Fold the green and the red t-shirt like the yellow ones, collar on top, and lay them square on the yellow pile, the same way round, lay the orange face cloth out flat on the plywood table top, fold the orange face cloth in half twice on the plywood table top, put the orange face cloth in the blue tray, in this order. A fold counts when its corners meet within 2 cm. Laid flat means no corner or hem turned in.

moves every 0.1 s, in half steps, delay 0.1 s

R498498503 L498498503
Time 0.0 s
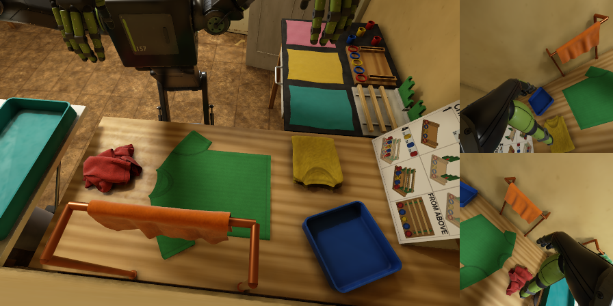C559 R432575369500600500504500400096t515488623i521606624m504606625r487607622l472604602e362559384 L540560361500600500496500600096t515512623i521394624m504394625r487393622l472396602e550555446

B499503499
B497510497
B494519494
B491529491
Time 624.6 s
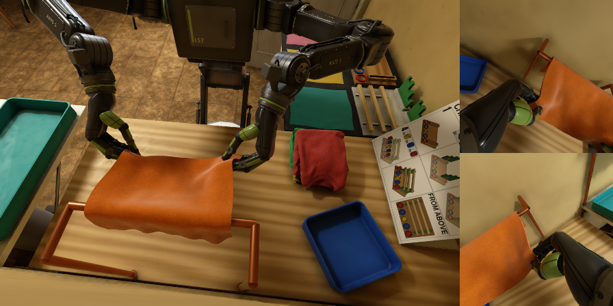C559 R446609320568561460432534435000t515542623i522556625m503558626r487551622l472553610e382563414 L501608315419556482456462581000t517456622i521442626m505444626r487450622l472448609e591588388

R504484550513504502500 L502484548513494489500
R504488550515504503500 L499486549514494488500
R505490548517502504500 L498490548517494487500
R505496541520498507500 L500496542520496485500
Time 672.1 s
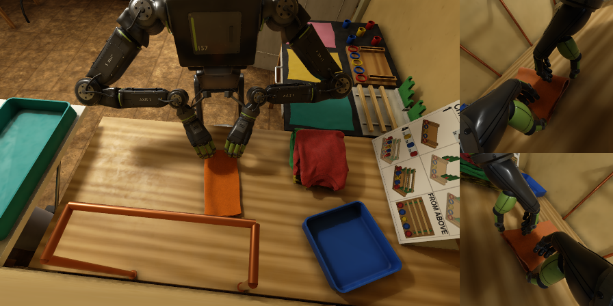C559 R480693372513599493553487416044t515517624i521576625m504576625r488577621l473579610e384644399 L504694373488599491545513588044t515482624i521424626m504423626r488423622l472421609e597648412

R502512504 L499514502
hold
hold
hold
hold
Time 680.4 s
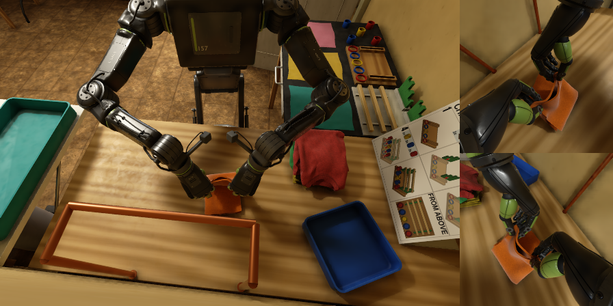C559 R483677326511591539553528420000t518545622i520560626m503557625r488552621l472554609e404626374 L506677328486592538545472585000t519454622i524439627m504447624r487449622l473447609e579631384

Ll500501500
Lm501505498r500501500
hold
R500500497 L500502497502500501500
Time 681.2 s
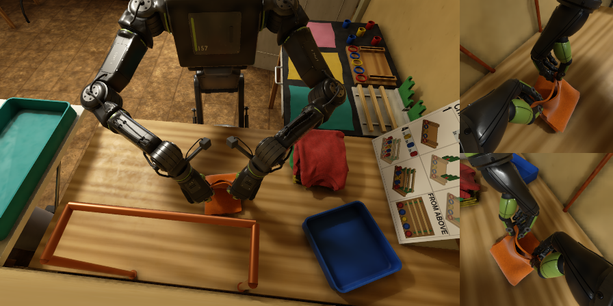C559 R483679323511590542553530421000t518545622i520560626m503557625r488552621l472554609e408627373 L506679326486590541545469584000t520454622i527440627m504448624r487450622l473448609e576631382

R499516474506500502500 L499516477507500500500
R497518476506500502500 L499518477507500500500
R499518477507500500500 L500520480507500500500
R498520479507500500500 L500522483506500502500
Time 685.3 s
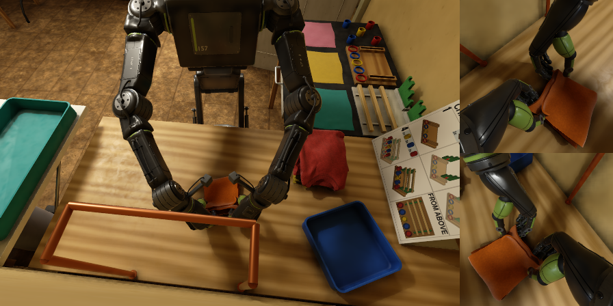C559 R483691311509584553553541426026t515526624i521568625m504567625r488568621l473569609e429628369 L507692314485584552545459579021t516469624i521433625m504433625r487436622l472434610e558632376

Lt499500500m500501500
Lr500502500l500502500
Lt500502500
R500498500497500500500t500498500i500502500m500503500r500503500l500503500 L503496500497500500500i500499500r500501500
R499498494494500501500 L506496495t500504501i500498500m500498500r500496500l500497500
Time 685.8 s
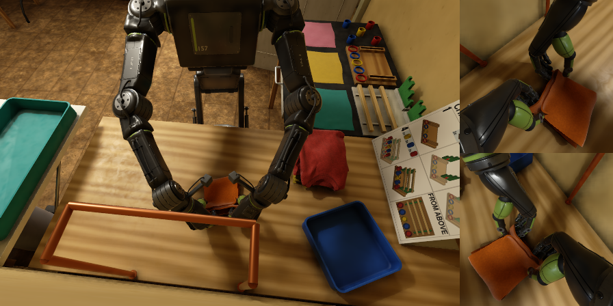C559 R483691310509585552553540425027t515526624i521568625m504567625r488568621l473570609e429628369 L508692314485584551545459580020t515469623i521434625m504434625r487439622l472436609e558632376

R497496490493502500500t500495500i500504500m500505500r500505500l500505500 L514494490493500500500t500508501i500494500m500494500r500491500l500491500
R492492487488502499500r500503500 L521490488490500500500t500509501i500494500m500494500r500491500l501491500
R488488489486500500500 L528488488488500499500r500492500l500492500e524492505
R486482492486500500500t500499500 L530484489486500500500e531492505
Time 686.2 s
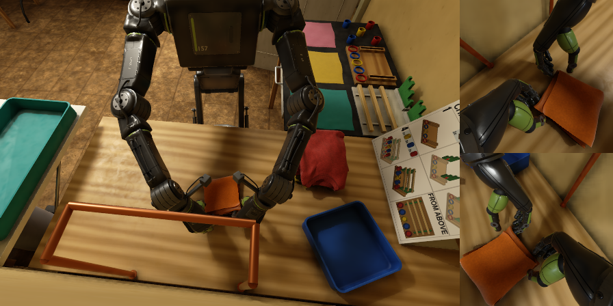C559 R482690307510589546553534422036t515521624i521572625m504572625r488573621l473575609e426628369 L512691311485588546545464582034t515477624i521428625m504428625r487429622l473427610e562631377

R483474496486500500500 L526478494486500500500
R482468502483500500500 L520472502484500498500
R481466509481500499500e443488508 L514468508483500500500
R481466516482500497500 L511466513483500500500
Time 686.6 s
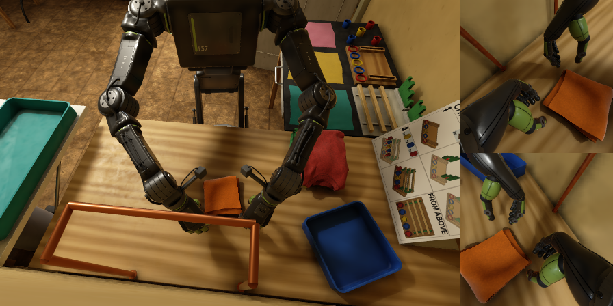C559 R478684306510594534552524418036t515521624i521572625m504572625r488573621l473575609e415627370 L517686310486593535545474586035t515478625i521428625m504428625r487427622l472425610e572630380

R483466520484500498500 L508464516484498498500
R485470524486500500500 L508464520486500500500
R488474523488500499500 L506470519490500500500
R493480520491500499500 L504476515493500500500
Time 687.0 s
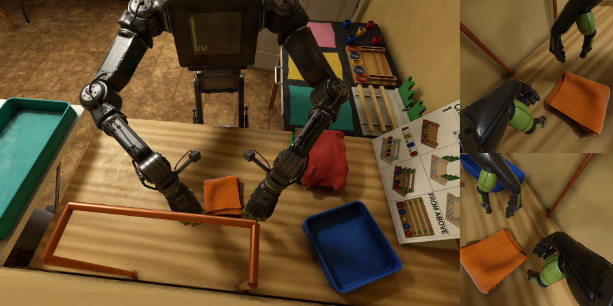C559 R475678310511597523553514416036t515521624i521572625m504572625r488573621l473575609e403625374 L518679313486596525544484588035t515478625i521428625m504428625r487427622l472425610e581629384

R496488512 L502484511496500499500
R498494506498500499500
hold
hold
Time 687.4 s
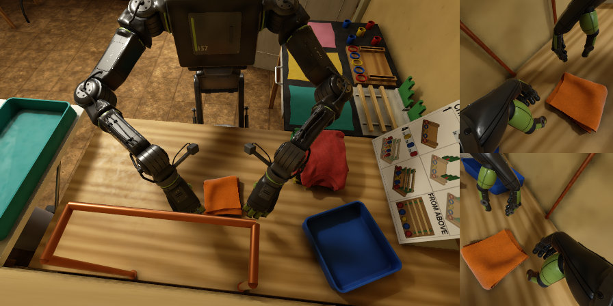C559 R475677311511597521553512416036t515521624i521572625m504572625r488573621l473575609e401625375 L519677314486596523544485589035t515478625i521428625m504428625r487427622l472425610e583629385

hold
hold
R483496513497500500500 L493498510496496499500
R467492526496502499500 L484498518490492500500
R449488537494504501500 L475498529486488500500
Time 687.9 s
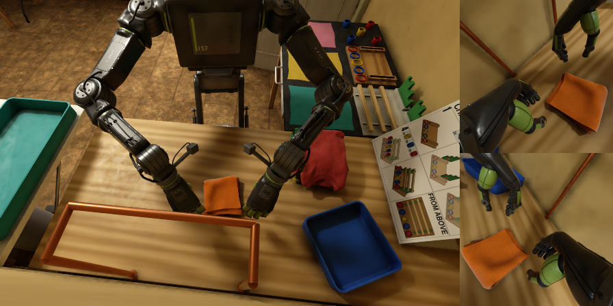C559 R473676313511597519552511416036t515521624i521572625m504572625r488573621l473575609e397625377 L518678314486597520542487590035t515478625i521428625m504428625r487427622l472425610e584630386

R438484549493504500500 L467498536482484497500
R432484554493506500500 L466500540481482496500
R433484556493506500500 L466500540480482498500
R439484557493504500500 L470502538481480499500e499518509
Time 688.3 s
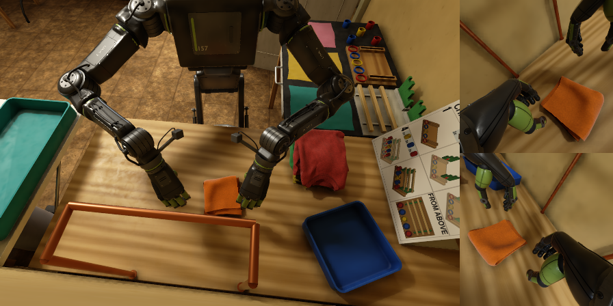C559 R459673323512598513549506413036t515521624i521572625m504572625r488573621l473575609e381623389 L511678321486599505531499595035t515478625i521428625m504428625r487427622l472425610e586633390

R443484560493506500500 L472504536482480497500
R445484564492506501500 L470502535481480496500
R445484566492506501500t500499500i500501500m500501500r500501500l500501500 L470504535481480496500
R449482567494508501500 L471504533482480494500
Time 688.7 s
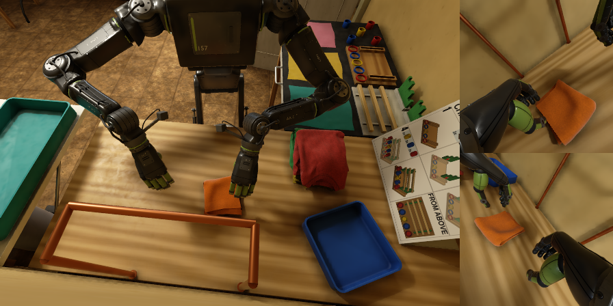C559 R446670336512599506545500411036t515521624i521572625m504572625r488573621l473575609e367619404 L504678328489599489516513598035t515478625i521428625m504428625r487427622l472425610e583639391

R453482569494508501500t500497500i500503500m500503500r500503500l500503500 L471508531482480494500
R457482570494508501500 L472514529482480494500
R459484571494508501500t500496500i500505500m500504500r500505500l500505500 L475518529482480494500
R460486572494508501500m500503500 L476520527483480493500
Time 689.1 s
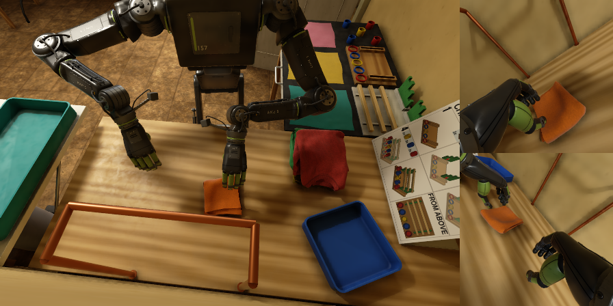C559 R436667351512599500539495408042t515519624i521575625m504575625r487576621l473578609e359612421 L498681334495596474502526596036t515478625i521428625m504428625r487427622l472425610e574648391

R465488573494508501500t500496500i500504500m500504500r500504500l500504500 L477522525485482494500
R473488562496508502500r500502500 L482520522488486496500
R483488544497506500500 L488514516491490496500
R494492523 L495506507495494497500
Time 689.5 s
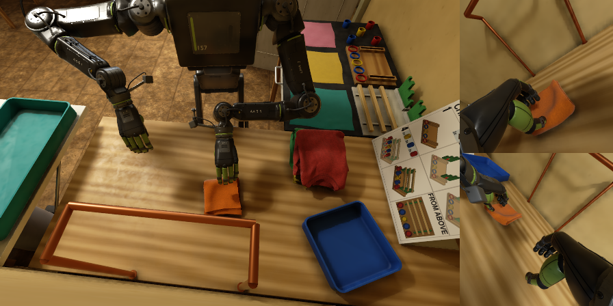C559 R428664365511599495533492406050t515515624i521579625m504579625r487580621l473582610e355602436 L494685339503593464491536593036t515478625i521428625m504428625r487427622l472425610e566654393

hold
L502500501
hold
hold
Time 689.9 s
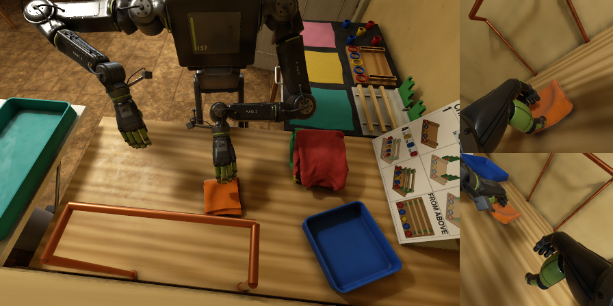C559 R428664366511599495533491406050t515514624i521579625m504580625r487580621l473582610e355602437 L493686339504593463490538592036t515478625i521428625m504428625r487427622l472425610e565654393

R502498504
Le502494494
L504498501
L504498501
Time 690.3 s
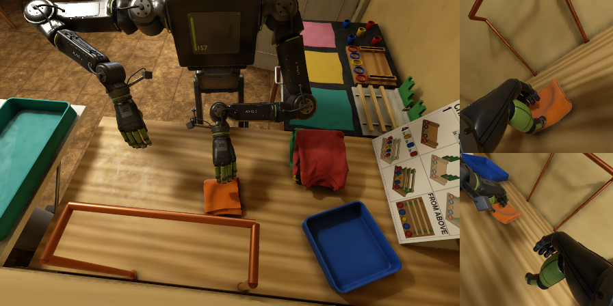C559 R428664366511599495533492406050t515514624i521579625m504580625r487580621l473582610e355602437 L493686339504593463490538592036t515478625i521428625m504428625r487427622l472425610e565653392

hold
hold
L500506503
L501516506
L501528506497500500500
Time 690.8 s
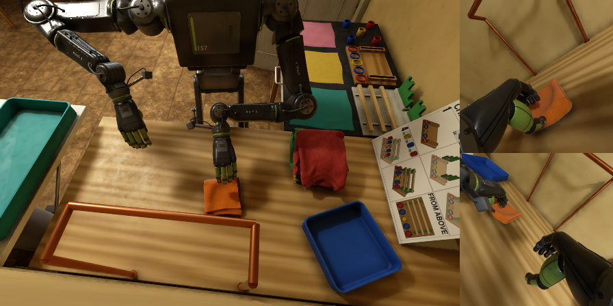C559 R428664366511599495533491406050t515514624i521579625m504580625r487580621l473582610e355602437 L493688339504593463490538592036t515478625i521428625m504428625r487427622l472425610e565654393

L501536506
L500530507
L500520507
L502510504
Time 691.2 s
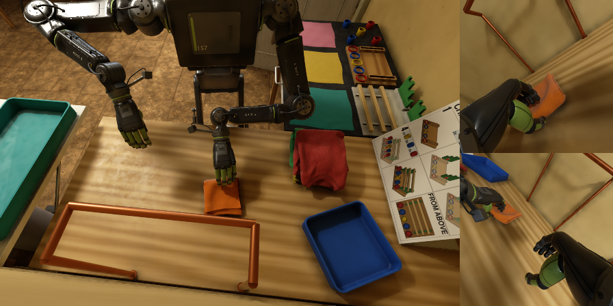C559 R428664366511599495533492406050t515514624i521579625m504580625r487580621l473582610e355602437 L493695340504592462490539592036t515478625i521428625m504428625r487427622l472425610e565657395

hold
hold
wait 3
L501498498
hold
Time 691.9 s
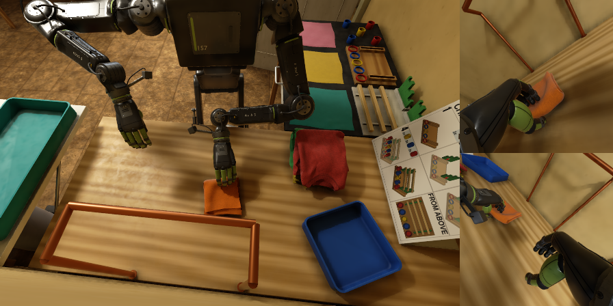C559 R428664366511599495533492406050t515514624i521579625m504580625r487580621l473582610e355602437 L493695340504592462490539592036t515478625i521428625m504428625r487427622l472425610e565657395

L502496501
hold
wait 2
L502500501
L502502501
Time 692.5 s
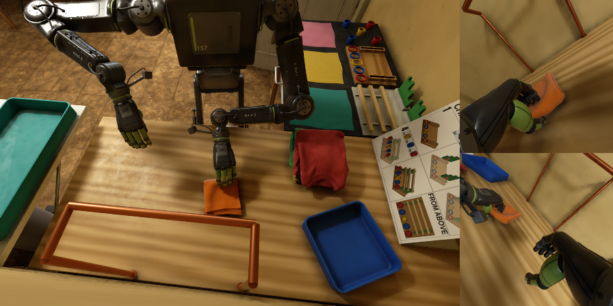C559 R428664366511599495533492406050t515514624i521579625m504580625r487580621l473582610e355602437 L493695340504592462490539592036t515478625i521428625m504428625r487427622l472425610e565657395

L502504501
L503504500
L501502498
L503502500t500498500i500499500r500504500l500503500
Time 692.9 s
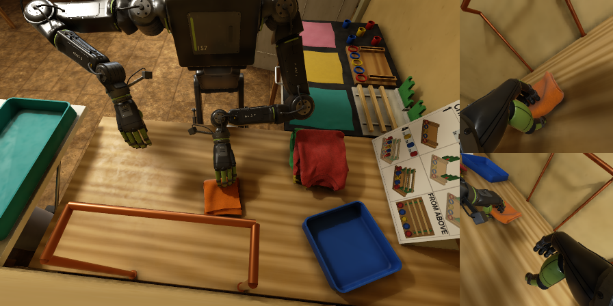C559 R428664366511599495533492406050t515514624i521579625m504580625r487580621l473582610e355602437 L493696340504592462490539592035t515478625i521428625m504428625r487427622l472425610e565657395

L503502500497500500500t500494499i500501500m500501500r500506500l500505500
L503502500t501489498i500504500m500502500r500505500
L503502500496498499500t501482496i500509499m500504499
L501500498t502475492i500514497m500507498r500502500l500502500
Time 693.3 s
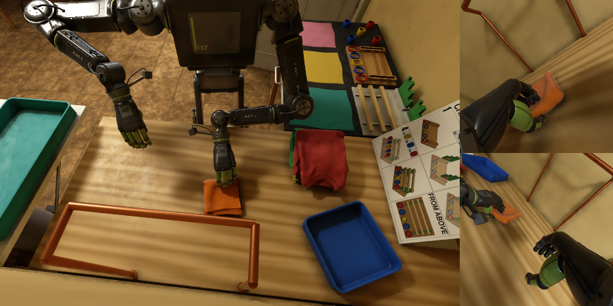C559 R428664366511599495533492406050t515514624i521579625m504580625r487580621l473582610e355602437 L493697339504592460490540591027t516471623i521430625m504429625r487432622l472430610e565657396

L501500498497500500500t502476491i500514496m500508498r500503500l500503500
L501500498497502500500t501481492i500513496m500508498r500504500l500504500
L503502500496500499500m500507499r500504500l501504500
Lt501486494i499512497l501503500
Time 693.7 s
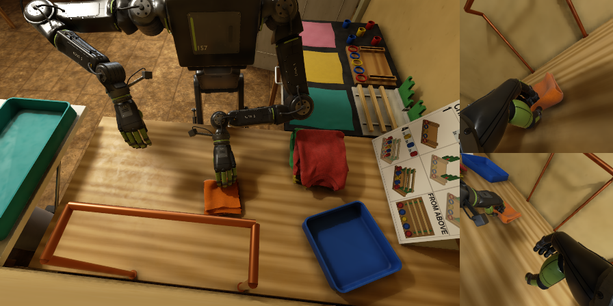C559 R428664366511599495533491406050t515514624i521579625m504580625r487580621l473582610e355602437 L493697338504591458490542590007t517457620i521435624m504435624r487435622l472433610e565658396

L503500500497500500500t501485493i499513496m500506498r500503500l500503500
L501500498t501484493i499514496m500507498
L504502498497500500500i500515496r500503500l500502500
L503502500496500499500
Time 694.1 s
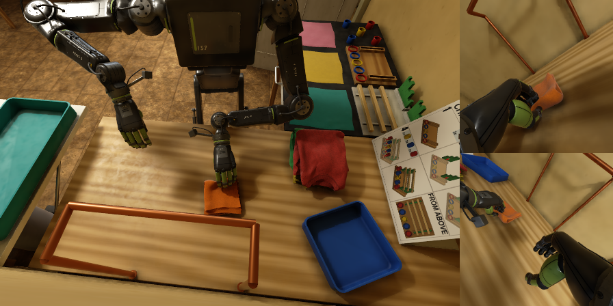C559 R428664366511599495533491406050t515514624i521579625m504580625r487580621l473582610e355602437 L493697338504590456490544589005t517457620i521436624m504437624r487438622l472437610e565658396

L503502500t501483492m501507497r500502500l500502500
L503500500497500500500t501482492i499515495m501508498r500502499
L504500498497500500500l500502500
Li499516495r500502500
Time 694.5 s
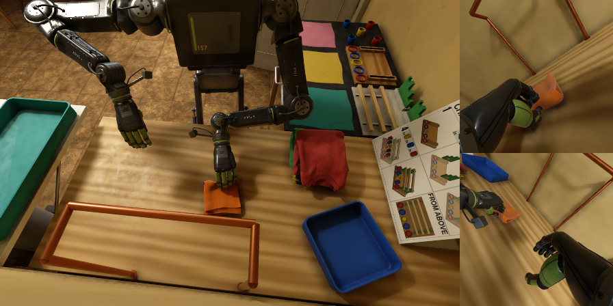C559 R428664366511599495533491406050t515514624i521579625m504580625r487580621l473582610e355602437 L494697337505589454490547588005t517457620i521436625m504438625r487440622l472439610e565658396

L503502500498500499500t501481492m500508497r500502500l500502500
Lt501481491i499517494
Lr500502500
Lt501481491i499518494m500509497r500503500
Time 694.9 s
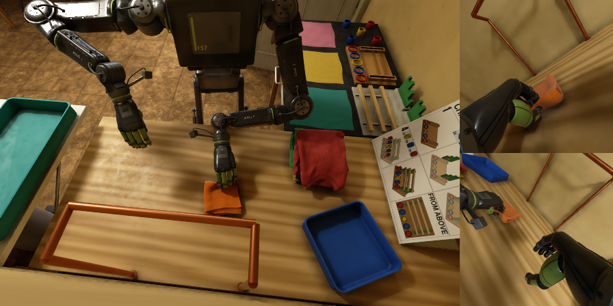C559 R428664366511599495533491406050t515514624i521579625m504580625r487580621l473582610e355602437 L494697337505588453490548587004t517456621i521436625m504438625r487441622l472441610e565658396

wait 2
L503492500t501480490m501509496l500501500
L504484498
L504472498497498500500
L503460500
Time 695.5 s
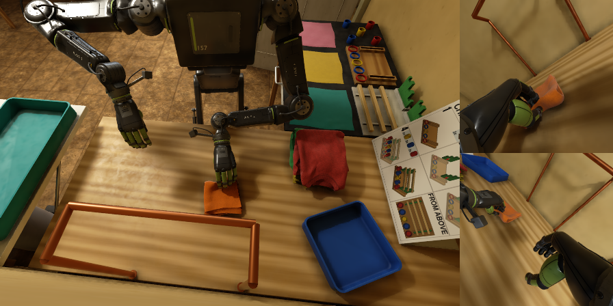C559 R428664366511599495533492406050t515514624i521579625m504580625r487580621l473582610e355602437 L494695337505588453490548587004t517457621i521436626m504439625r487443622l472442610e565658396

L502456497496500499500
L503456492496500499500t501479490e502484484
L503458490493500500500e502482484
L503460490493500500500
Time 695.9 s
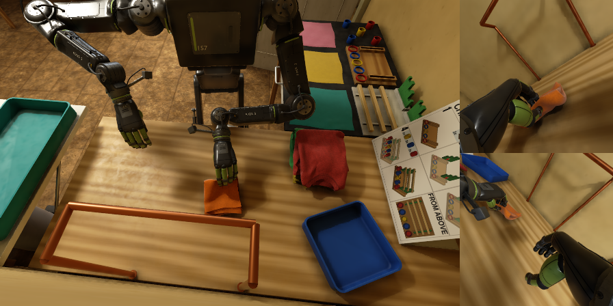C559 R428664366511599495533492406050t515514624i521579625m504580625r487580621l473582610e355602437 L494686335506586450490550586004t517456621i521436626m504438625r487443622l472442610e565655393

L504460488496500499500i499519493m500510496r500501499l500501500
L504460488496500499500
L504460488494500501500
L505460489494498501500
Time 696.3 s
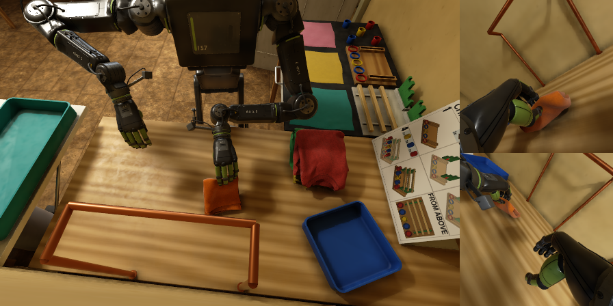C559 R428664366511599495533492406050t515514624i521579625m504580625r487580621l473582610e355602437 L495678332506584447490554584004t517456621i521436626m504438626r487444621l472442610e566652391

L507460490494498501500
L505460489494498501500e500482486
L507460490494498501500
L507460490494498501500
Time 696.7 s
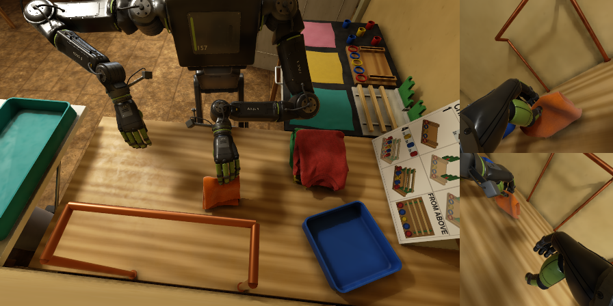C559 R428664366511599495533491406050t515514624i521579625m504580625r487580621l473582610e355601437 L495669329506582444489557582004t517456621i521436626m504438626r487444621l472443610e566649389

L507468493
L506476495497498500500
L504486498
hold
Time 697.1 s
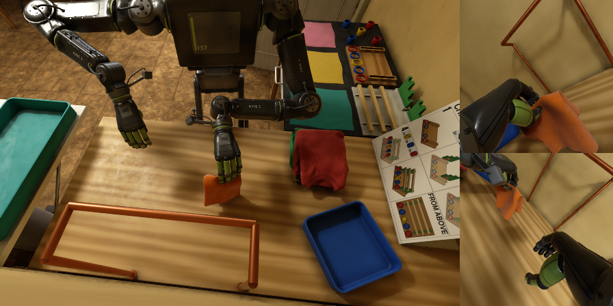C559 R428664366511599495533492406050t515514624i521579625m504580625r487580621l473582610e355601437 L497663327507581442487559580004t517456621i521436626m504438626r487444621l472443610e566647387

hold
hold
hold
hold
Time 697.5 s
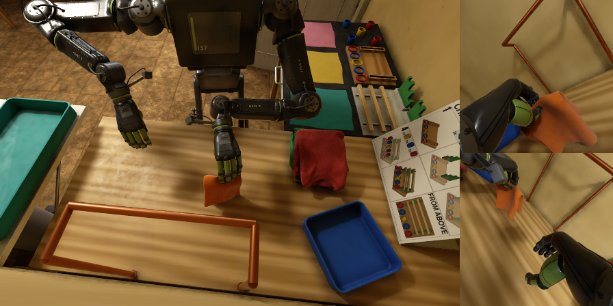C559 R428664366511599495533492406050t515514624i521579625m504580625r487580621l473582610e355601437 L496663327507581442487559580004t517456621i521436626m504438626r487444621l472443610e566647387

hold
hold
hold
hold
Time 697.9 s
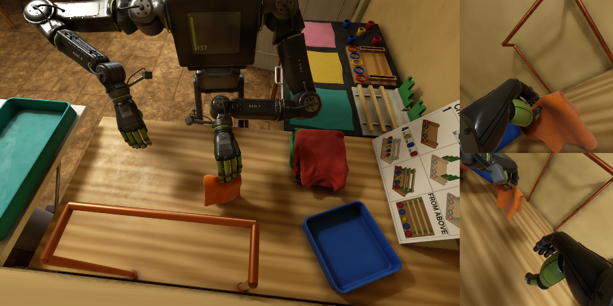C559 R428664366511599495533492406050t515514624i521579625m504580625r487580621l473582610e355601437 L496663327507581442487559580004t517456621i521436626m504438626r487444621l472443610e566647387

hold
hold
hold
hold
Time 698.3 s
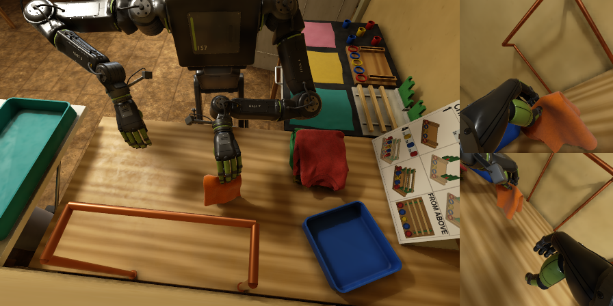C559 R428664366511599495533492406050t515514624i521579625m504580625r487580621l473582610e355601437 L496663327507581442487559580004t517456621i521436626m504438626r487444621l472443610e566647387

hold
hold
hold
hold
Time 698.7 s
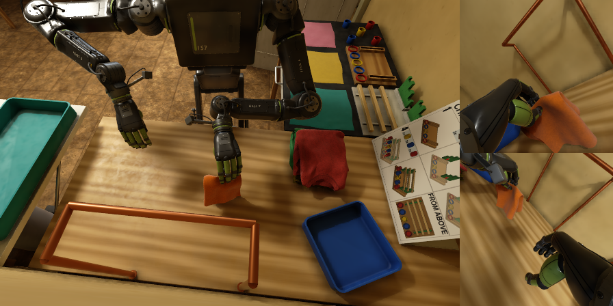C559 R428664366511599495533492406050t515514624i521579625m504580625r487580621l473582610e355601437 L496663327507581442487559580004t517456621i521436626m504438626r487444621l472443610e566647387

hold
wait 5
L510486497497498500500
L521472491494496498500
L534460483492496497500
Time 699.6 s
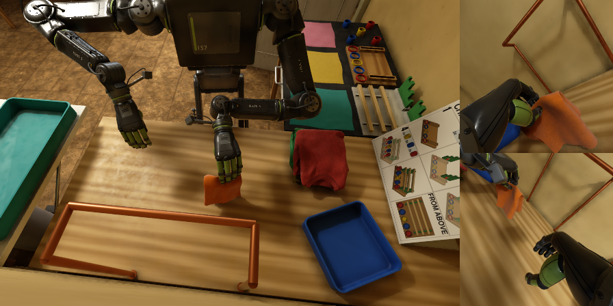C559 R428664366511599495533492406050t515514624i521579625m504580625r487580621l473582610e355601437 L498662326507580441487560579004t517456621i521436626m504438626r487444621l472443610e567646387

L545452478491496496500e529472491
L552454476491494496500e533470494
L557458472490494497500e536474501
L561466470490496497500e541478507
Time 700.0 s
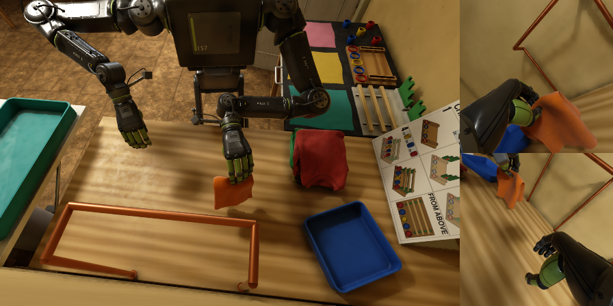C559 R428664366511599495533491406050t515514624i521579625m504580625r487580621l473582610e355601437 L507652321512576436486565575004t517456621i521436626m504438626r487444621l472443610e575640386

L567476469491496499500e545480513
L567480469493496500500
L564484469494498498500
L567488469494498498500
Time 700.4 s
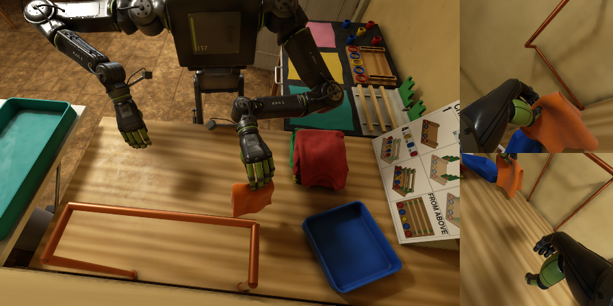C559 R428664366511599495533491406050t515514624i521579625m504580625r487580621l473582610e355602437 L521647313514572432484569570004t517456621i521436626m504438626r487444621l472443610e584637390

L569490468494498498500
L569488468496498499500e538478520
L569486468496498499500e534476517
L569488468494498501500e533480519
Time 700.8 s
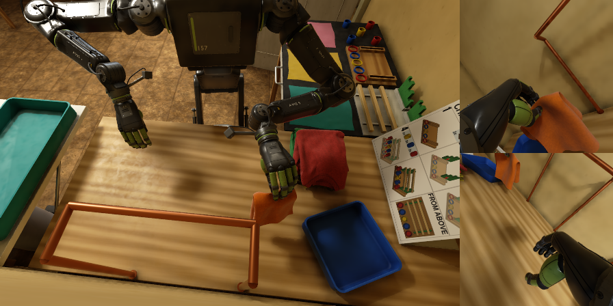C559 R428664366511599495533491406050t515514624i521579625m504580625r487580621l473582610e355601437 L536645305516570430484572568004t517456621i521436626m504438626r487444621l472443610e593632394

L571492470496498499500
L571492470496498499500
L571494470496498499500
L568496467496498499500
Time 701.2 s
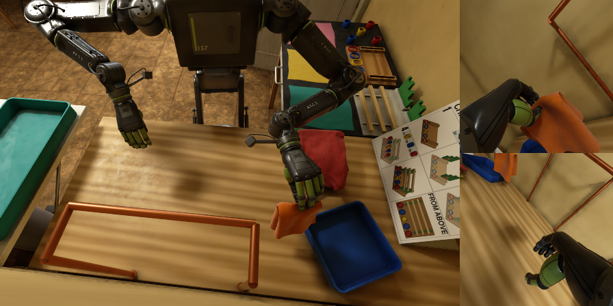C559 R428664366511599495533492406050t515514624i521579625m504580625r487580621l473582610e355602437 L551644298517568428484574566004t517456621i521436626m504438626r487444621l472443610e599630399

L568498467497496500500
L565498471497496500500e513484507
L567496472
L567496469497498498500
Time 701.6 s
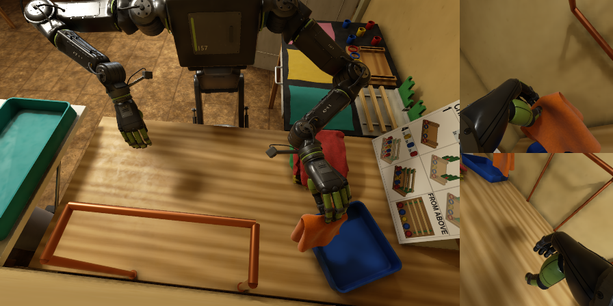C559 R428664366511599495533491406050t515514624i521579625m504580625r487580621l473582610e355601437 L566643290519566428482575564004t517456621i521436626m504438626r487444621l472443610e602627401

L568500467
L567502469497498500500r500501500
L567500469497498500500
L564502469498498499500
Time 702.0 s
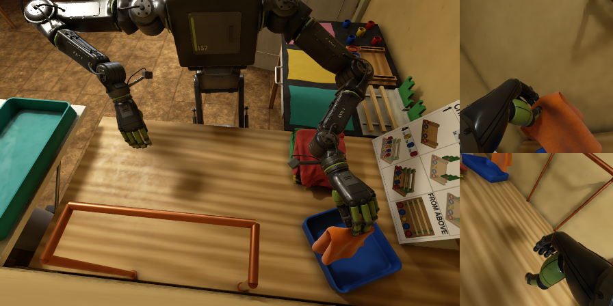C559 R428664366511599495533492406050t515514624i521579625m504580625r487580621l473582610e355601437 L580644282520565427482576563004t517456621i521436626m504438626r487444621l472443610e602626401

L565502468498498499500
L564504465497496500500e487494483
L563508464
L548522468
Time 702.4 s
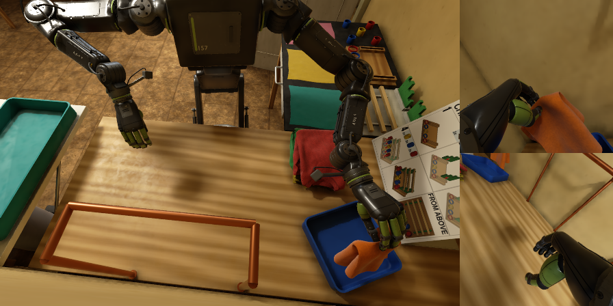C559 R428664366511599495533491406050t515514624i521579625m504580625r487580621l473582610e355601437 L595645274522565427481576562004t517456621i521436626m504438626r487444621l472443610e600625397

L531538473
L513542485
L503536495
L500518500
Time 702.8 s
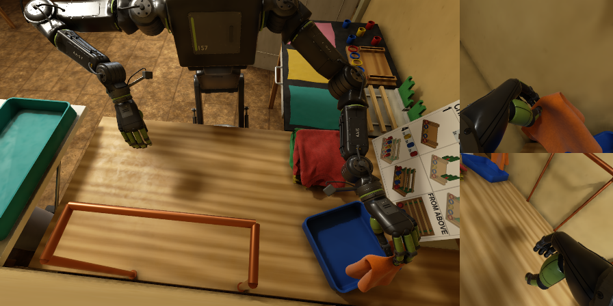C559 R428664366511599495533492406050t515514624i521579625m504580625r487580621l473582610e355601437 L601654269522565427481576562004t517456621i521436626m504438626r487444621l472443610e594630394

L500504503
hold
hold
hold
